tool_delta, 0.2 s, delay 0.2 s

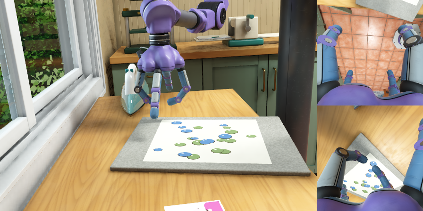R -3 275 921, 0 100 0, 99 0 -17, 26, tips 0 -24 163, 146 0 157, 0 22 163, -146 0 157. L 449 93 656, 0 100 0, -76 0 65, 195, tips 0 110 179, 110 0 179, 0 -110 179, -110 0 179. Camera 339, -2 29 96, 100 6 0

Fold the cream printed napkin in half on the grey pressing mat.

R499499508500500500495t500502500i501500500m500500500r499500500
